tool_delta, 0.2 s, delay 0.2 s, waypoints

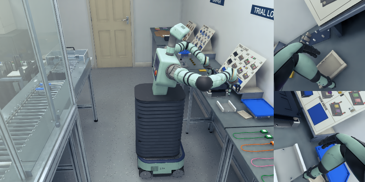R 669 736 1331, 0 100 1, 85 -1 53, 76, tips 13 -5 104, 18 83 105, 3 84 105. L 679 842 1864, 1 100 0, -79 0 -62, 76, tips 13 5 104, 18 -84 106, 3 -84 105. Base. Camera 877, -1 47 88, 100 3 0

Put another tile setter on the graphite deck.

R496498499501499499501t500500500i500500500m500500500 L498499501501500499501t500500500i500499500m500500500 B500499500
